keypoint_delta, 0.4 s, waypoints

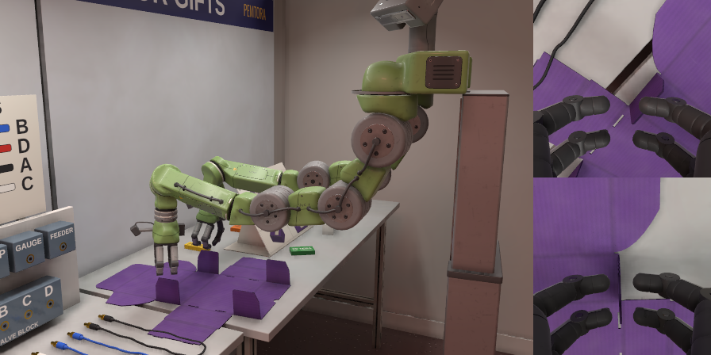R -195 545 1601, -16 99 6, 37 0 93, 20, tips 18 -18 130, 18 18 131, -18 18 130, -18 -18 130. L -273 523 1325, -5 100 4, -26 -5 96, 25, tips 18 22 131, 18 -19 131, -18 -19 131, -18 19 131. Base. Camera 635, 0 20 98, 100 0 0

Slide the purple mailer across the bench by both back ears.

R499500497495500496498500505t500500500i500500500m500500501r500500500 L498518542499499498451495509t500497500i500501499m500502500r500499499 B500500500
